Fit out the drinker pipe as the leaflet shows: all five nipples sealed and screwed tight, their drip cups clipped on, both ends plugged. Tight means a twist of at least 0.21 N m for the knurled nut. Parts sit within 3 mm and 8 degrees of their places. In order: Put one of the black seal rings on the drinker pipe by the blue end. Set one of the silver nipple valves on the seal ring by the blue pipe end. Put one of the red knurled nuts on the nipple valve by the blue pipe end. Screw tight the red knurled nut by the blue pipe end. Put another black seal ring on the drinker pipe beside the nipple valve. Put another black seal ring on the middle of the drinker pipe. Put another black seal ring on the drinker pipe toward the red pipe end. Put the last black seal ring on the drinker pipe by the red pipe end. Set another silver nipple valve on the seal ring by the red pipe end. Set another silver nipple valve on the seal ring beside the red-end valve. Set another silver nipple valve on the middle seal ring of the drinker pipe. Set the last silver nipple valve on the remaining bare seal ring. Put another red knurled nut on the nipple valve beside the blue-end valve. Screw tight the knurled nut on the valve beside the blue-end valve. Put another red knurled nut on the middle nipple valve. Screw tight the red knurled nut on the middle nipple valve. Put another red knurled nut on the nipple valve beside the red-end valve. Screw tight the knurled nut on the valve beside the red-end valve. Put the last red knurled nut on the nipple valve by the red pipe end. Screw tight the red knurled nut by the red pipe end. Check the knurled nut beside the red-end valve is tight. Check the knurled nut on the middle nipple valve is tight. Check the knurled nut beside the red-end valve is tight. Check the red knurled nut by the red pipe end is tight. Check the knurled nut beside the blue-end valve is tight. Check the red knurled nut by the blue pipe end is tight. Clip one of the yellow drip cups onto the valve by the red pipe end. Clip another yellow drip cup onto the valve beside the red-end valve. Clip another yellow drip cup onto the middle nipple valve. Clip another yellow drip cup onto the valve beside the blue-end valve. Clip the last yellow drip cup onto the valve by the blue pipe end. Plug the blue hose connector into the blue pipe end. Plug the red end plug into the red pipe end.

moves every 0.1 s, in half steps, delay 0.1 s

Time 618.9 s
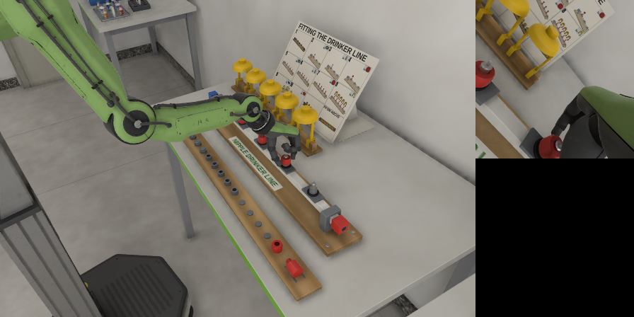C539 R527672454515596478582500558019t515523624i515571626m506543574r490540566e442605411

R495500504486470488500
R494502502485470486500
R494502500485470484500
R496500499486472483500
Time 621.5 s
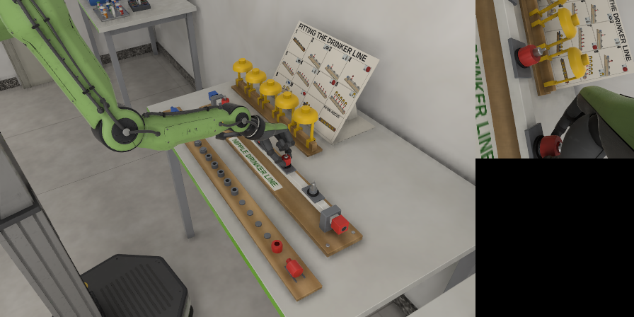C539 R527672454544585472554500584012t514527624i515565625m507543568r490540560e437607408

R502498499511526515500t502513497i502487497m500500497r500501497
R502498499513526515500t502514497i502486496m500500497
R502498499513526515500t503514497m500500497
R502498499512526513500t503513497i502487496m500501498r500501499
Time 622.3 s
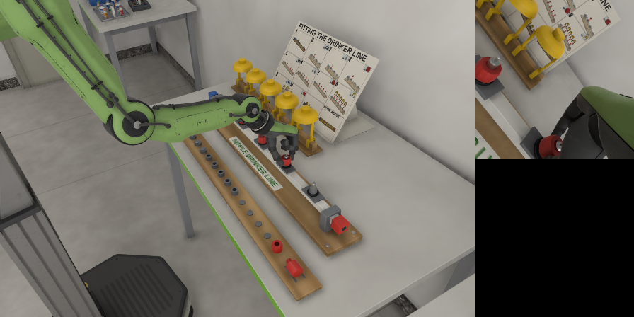C539 R527672454515596478581500558012t514528624i515565626m507545563r490543556e442605411

R501498497515528508500
R502498499515528508500
R502498499515528508500
R502498499515528508500
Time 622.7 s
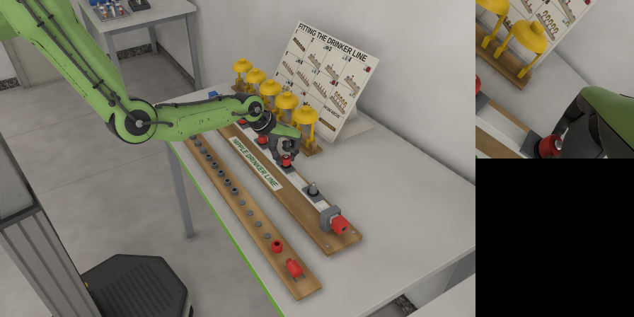C539 R527672454506599487591500542012t514528624i515565626m507545563r490543555e443605411

R502500499516526505500
R502500499518526505500
R499500498518526505500
R499500498518526503500
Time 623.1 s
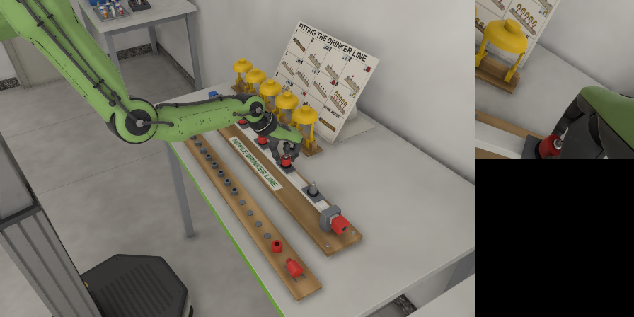C539 R527672454500600498597500523012t514528624i515565626m507545563r490543555e444604411

R501500497518526503500
R499500496520526502500
R499500496521526502500
R499500496521526500500t504509498i501491497
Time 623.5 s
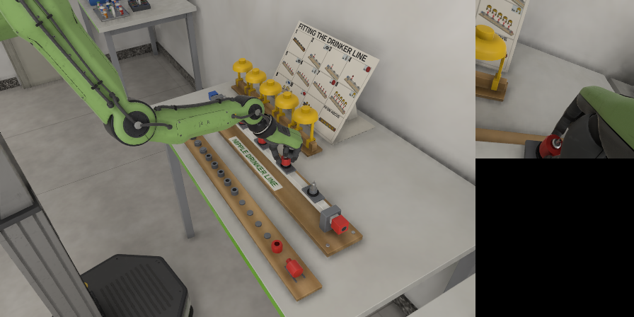C539 R527672454499599511600500505012t514528624i515565626m507545563r490543555e443605409

R499500496521524500500t504508499i501492498
R499500496522522497500t504506499i501494498m500500501r500500501
R499500496524522497500r500499501
R499502496526520496500t502506499m500500502r500499502
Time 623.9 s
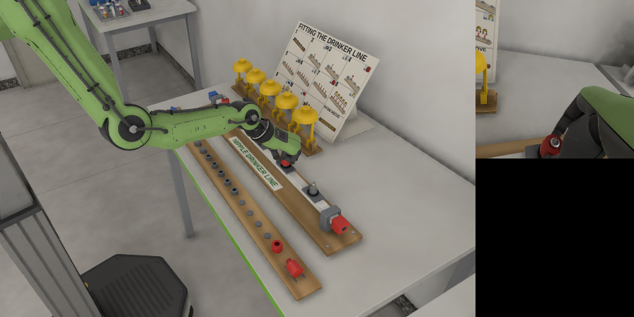C539 R527672454503596527599500488012t516528624i515565625m507545563r490543556e441605406

R499502496525518494500
R499502496522514495500
R499500498518510497500
R499500498511506496500
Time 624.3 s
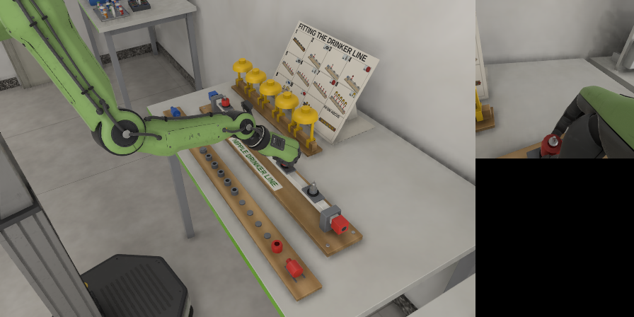C539 R527672454510590542597500477012t516528624i515565625m507545564r490542558e439606403

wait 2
Rt501504499i500496499
Rt500501500i500498500
Rt500499500i500501500
Rt500498500i500502500
Rt500497500i500503500
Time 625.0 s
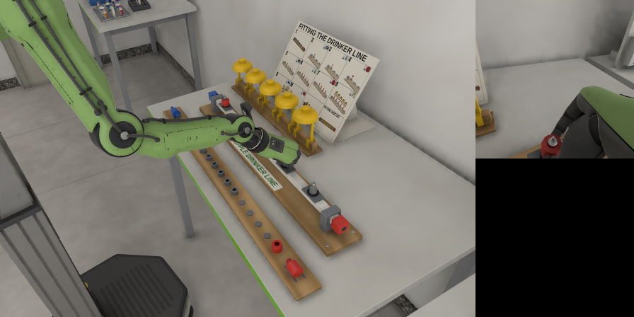C539 R527672454512589545597500475015t515526625i515567625m507545565r490542558e438606402

Rt500497500i500503500
Rm500499502r500499502
Ri500502500m500499505r500499505
R500500500498500501500m500500506r500499505
R501500502489494504500m499500506r500499505
R501498504478488505500m499499504r500499504
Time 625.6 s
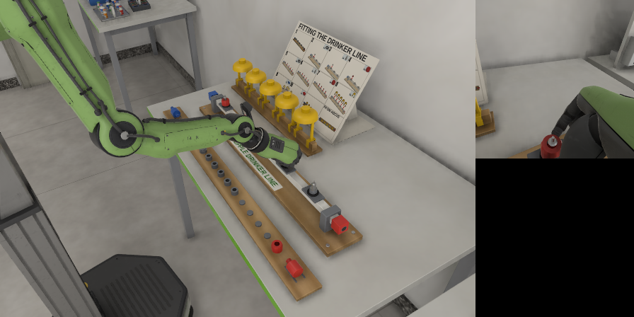C539 R527672454511589544597500475019t515523625i515570625m507544569r490541562e438606402

R502498506473482506500m500500502
R502498506472480504500m500500502
R502498506472478504500
R500498506473476502500
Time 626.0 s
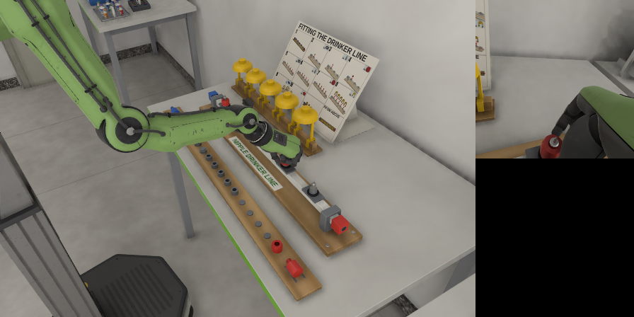C539 R527672454504595530599500486019t515523625i515571625m506543573r490540566e441605405

R500498506475474501500
R499500504475472499500
R502498506477470499500
R499500504479470498500
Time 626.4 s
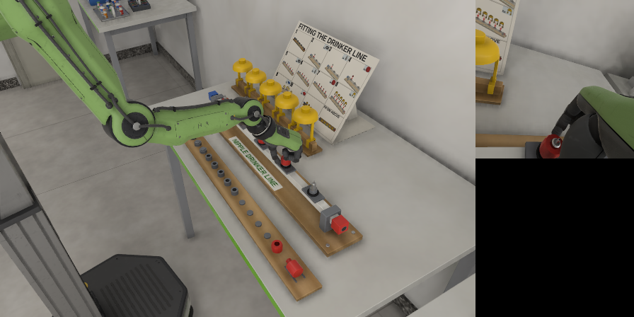C539 R527672454499599512600500504019t515523625i515571625m506543574r490540566e443605409

R497498505480470498500
R497498505480470496500
R499498504482470495500
R499500503481470493500
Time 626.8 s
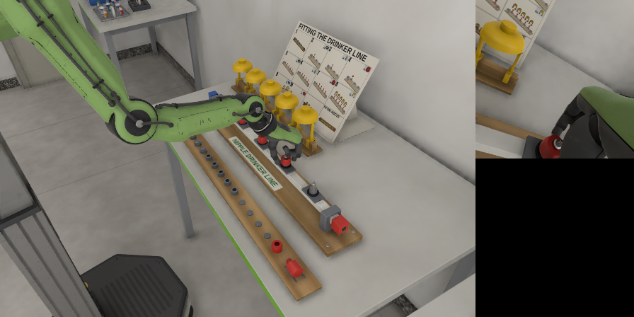C539 R527672454501600496597500525019t515523625i515571625m506543574r490540566e444605411

R499500503481470493500
R497502503483470493500
R497502503482470491500
R495502504482468491500
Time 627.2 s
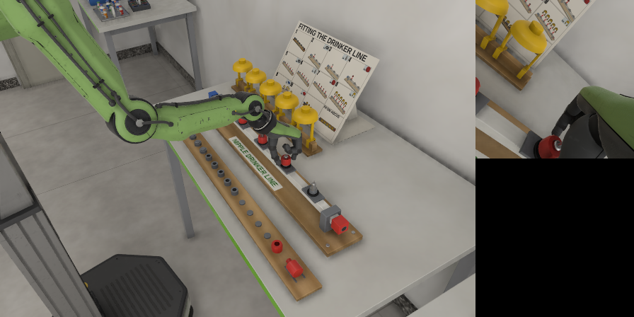C539 R527672454508598484589500545019t515523625i515571625m506543574r490540566e443605411

R497500503484468488500
R495500504484470488500
R494500502485470486500
R494502502485470486500
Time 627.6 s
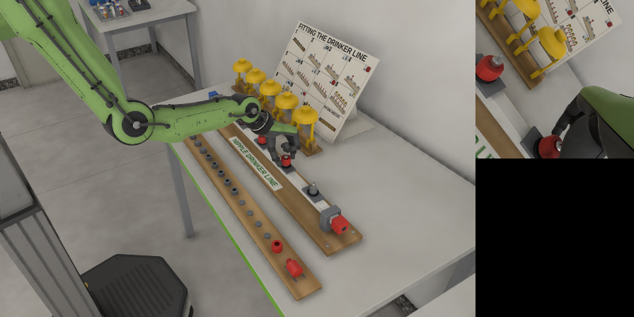C539 R527672454520595475577501564019t515523625i515571625m506543574r490540566e441606411

R496502499485470484500
R496502501486472483500
R494502500486472483500
R494502500488472481500
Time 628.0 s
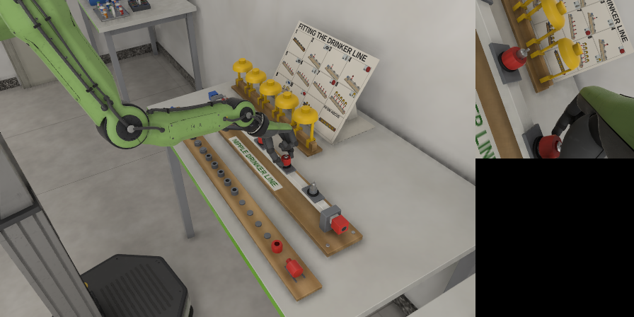C539 R527672454536589472562501579019t515523625i515571625m506543574r490540566e438607409

R496502501490474480500
R496504499491480484500
R500500500495488491500
R500500500
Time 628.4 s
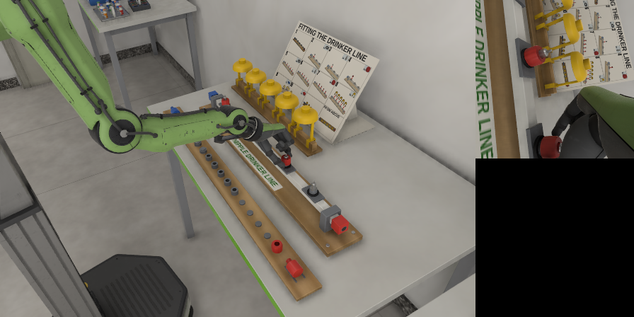C539 R527672454552581473547500588019t515523625i515571625m506543574r490540566e435608407

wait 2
R500500500500500500500
Rt500505500i500496500
Ri500495500
Rt500505500i500495500
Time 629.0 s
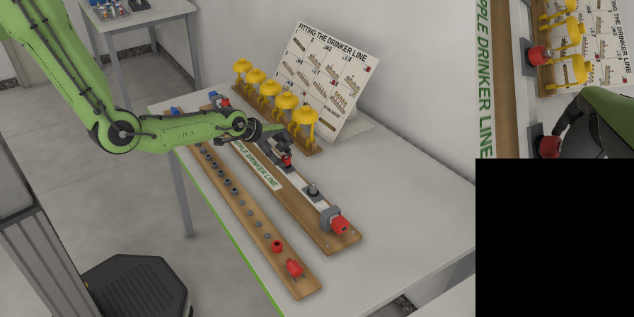C539 R527672454553580473545500589018t515524625i515570625m506543574r490540566e435608407

Rt500505500i500495500
R500500500501502502500t500502499i500497499
R500500500502508506500t500507498i501492498m500500499r500500499
R502500499505514511500t501513496i502487496m500500497r500500497
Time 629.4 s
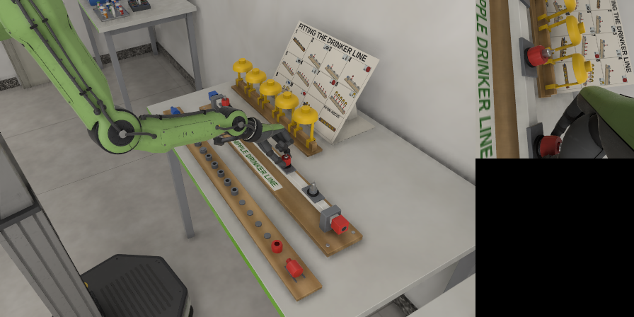C539 R527672454552581473546500589012t515528625i515567626m506543574r490540566e435608407

R504498501509520514500t501514496i502486496
R504498501511524515500t502514496i502486496m500500497r500500497
R504498501512526517500m500500497r500500497
R504498501512526517500m500500497
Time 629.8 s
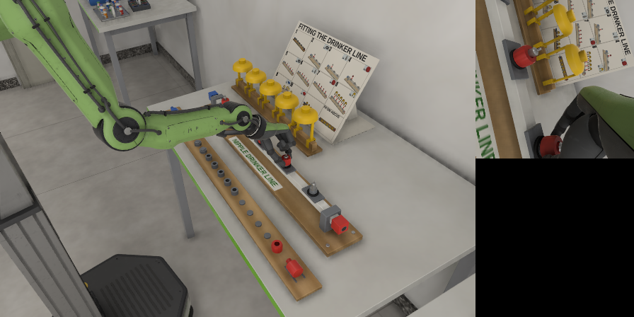C539 R527672454540587472558500582011t515529624i515565625m506543571r490540562e437607409

R504500501511526515500m500500497r500500497
R504500499512526513500
R504500499512526513500m500500497r500501497
R504500499514526512500
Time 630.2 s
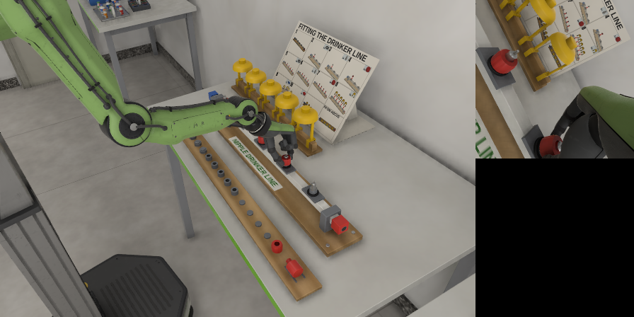C539 R527672454525593474572500570011t515529624i515565625m506543567r490540559e440606410

R504500499514528512500m500500497r500501498
R504498499514528510500
R504498499514526510500
R502498499515526508500m500501499r500501499
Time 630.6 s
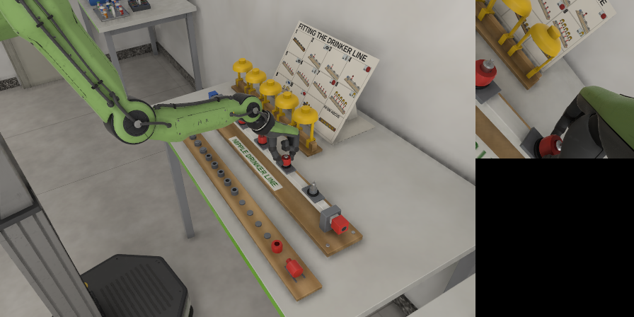C539 R527672454513597480584500555011t515529624i515565625m506543564r490542557e442605411

R502498499515528508500
R502498499515528508500
R502498499517528507500
R501498497516528505500
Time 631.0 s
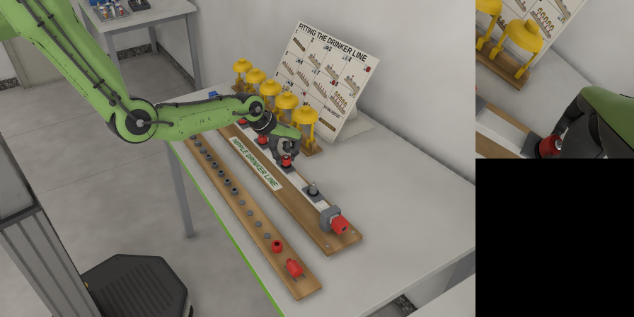C539 R527672454504599489593501537011t514529624i515565625m506544563r490543556e444605412

R501498497516528505500
R501498497518526503500
R501500497518526503500
R501500497518526503500t504515496r500501500
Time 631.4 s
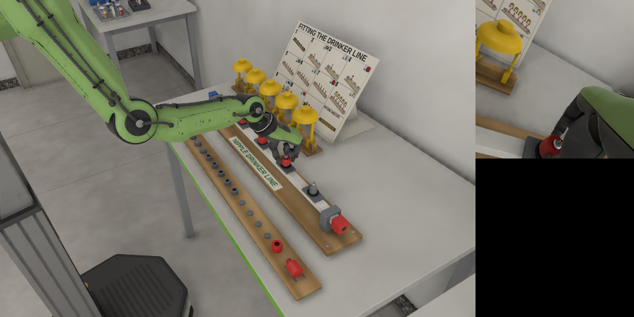C539 R527672454500600501598500519011t514529624i515565625m506544563r490543556e444605410

R501500497520526502500
R501500497521526500500
R499498498521524500500
R499498498521524500500
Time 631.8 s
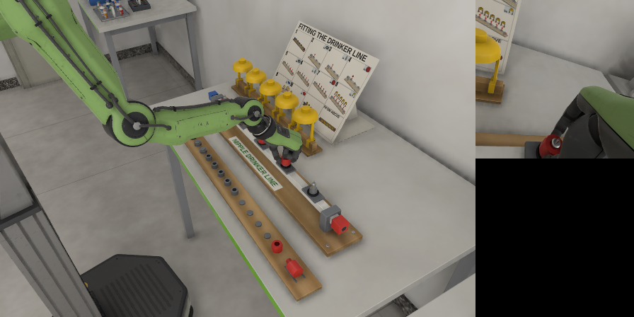C539 R527672454500599515600500500011t515528624i515565625m506544563r490543556e443605409

R499500498523524499500
R499500496524522497500
R499500496525520494500
R499500496525518494500
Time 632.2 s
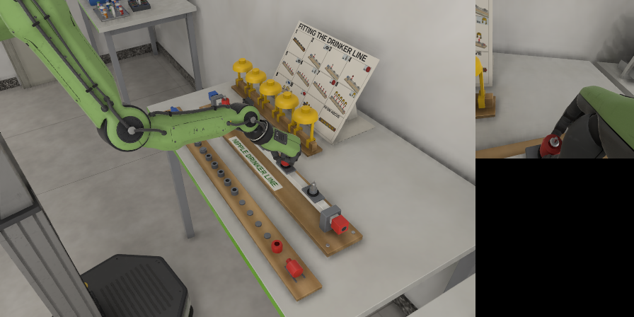C539 R527672454505595531599500485011t515528624i515565625m506544563r490543556e441605406

R499500498524514495500
R499500498520510496500
R500500500512506498500
hold
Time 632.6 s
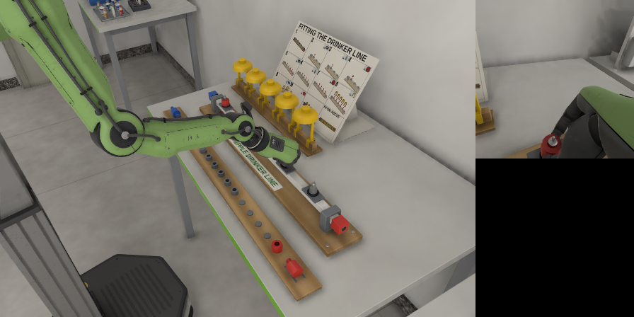C539 R527672454511589544597500475011t515528624i515565625m506544563r490543556e438606402

R501498502500500500500
hold
Rt503511497i501491497
Rt501504499i500497499
Rt500499500i500501500
Rt500498500i500502500
Rt500497500i500503500
Rt500497500i500504500
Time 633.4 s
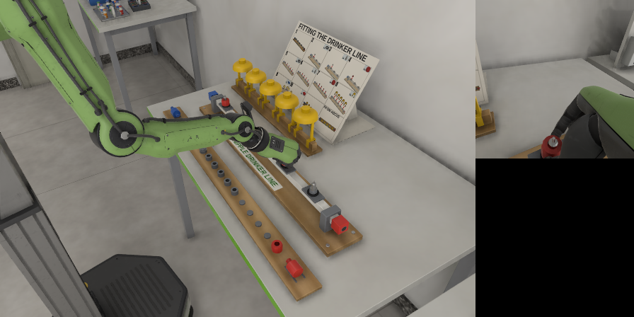C539 R527672454511589545597500475014t514526624i515566625m506544563r490543556e438606402

Rt501498500i501502500
Rt501498500i500501500m500499504r500498504
R497502499498500501500i500501500m500500506r500497506
R498502501489494504500m500500506r500497507
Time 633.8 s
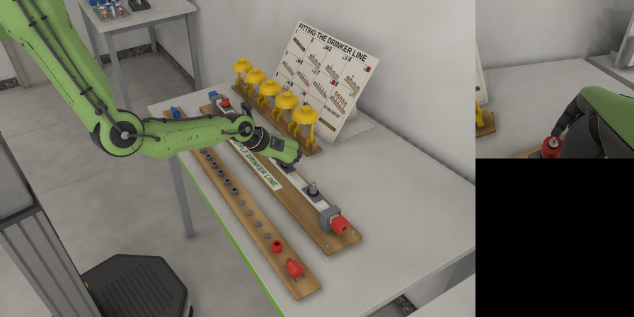C539 R527672454511589545597500475018t515523624i516569625m506544564r490543557e438606402

R501500504478488505500m500500506r500499505
R504498505474482504500m500500502r500500504
R502498506472480504500m500500502
R501498504472478504500m500500502
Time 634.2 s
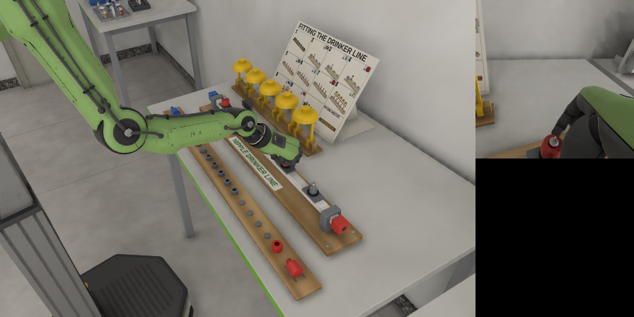C539 R527672454506594534598500482020t515523624i515571625m506544571r490540564e440606404

R501498504472476504500r500500501
R501498504473474502500m500500502
R500498506477472499500
R500500506479470498500
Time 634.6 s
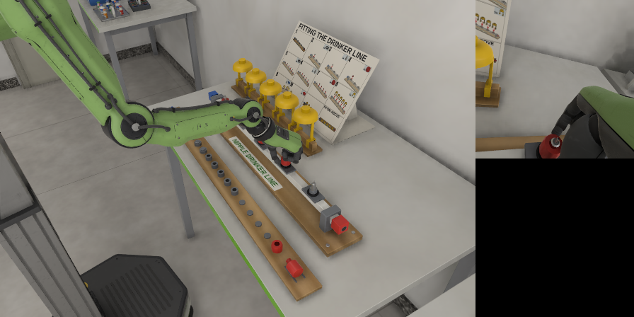C539 R527672454500599516600501499020t515522624i515571625m507543573r490540566e443605408

R500500506479470498500
R499500504479470498500
R499498504480470496500
R499500504482470495500
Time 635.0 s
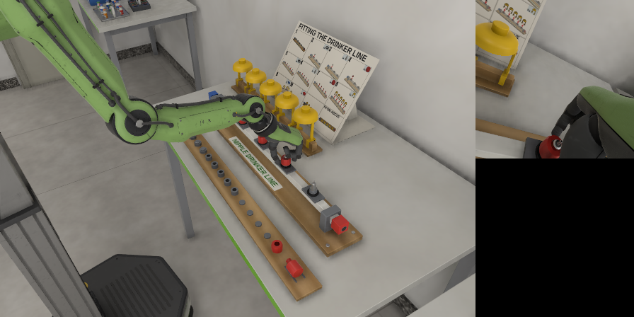C539 R527672454500600500598501520020t515522624i515571625m507543574r490540566e444604411

R499500504481470493500
R497500503481470493500
R497500503482470491500
R495502504482468491500
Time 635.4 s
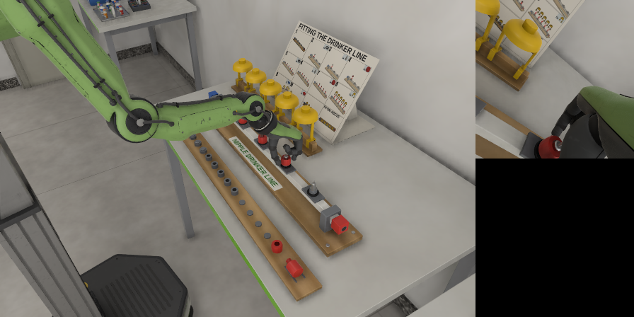C539 R528672454505599487591501541020t515522624i515571625m507543574r490540566e444605412

R494502502482468491500
R494500502484470488500
R496500501486470488500
R497502503485470486500
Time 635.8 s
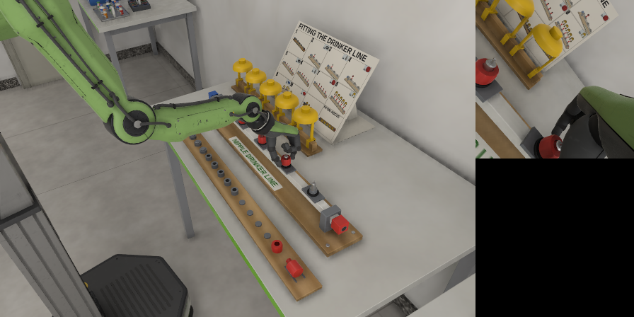C539 R527672454516596477580501560020t515522624i515571625m507543574r490540566e442605411

R496502501485470486500
R494502502485470486500
R494500502486472483500
R494502500486472483500
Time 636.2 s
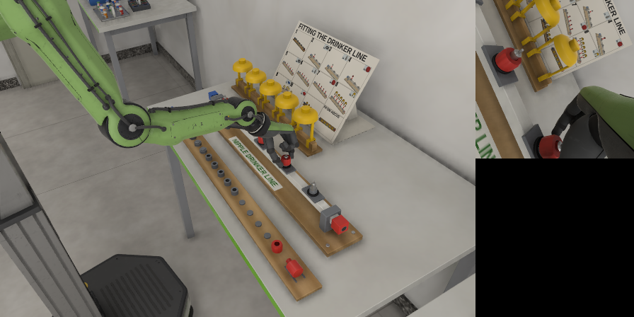C539 R527672454531591472565501576020t515522624i515571625m507543574r490540566e439606410

R496502499488472481500
R496502499488474481500
R496502499491480484500
R496500501495488491500
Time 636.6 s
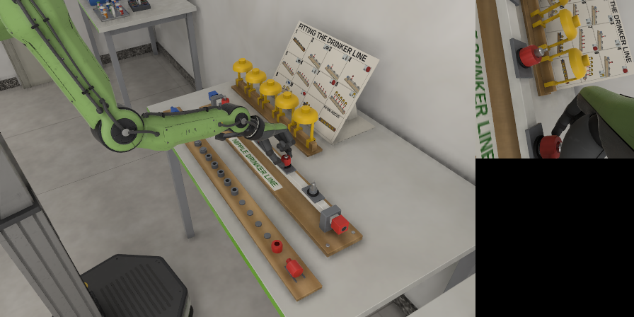C539 R527672454548583472550501587020t515522624i515571625m507543574r490540566e436607408

R498500501
hold
R500502500500500500500
hold
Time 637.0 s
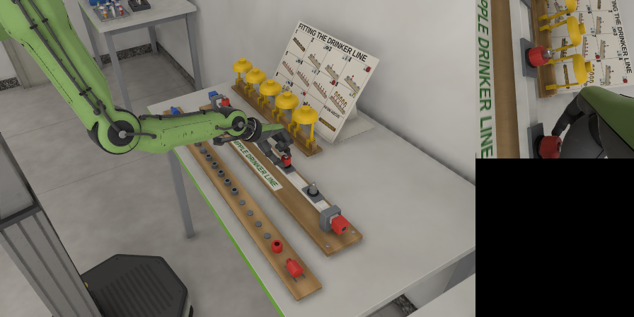C539 R527672454553580473545501589020t515522624i515571625m507543574r490540566e435608407

R500500500
Rt500504500i500497500
Rt500505500
Rt500505500i500496500
Rt500504500i500496500
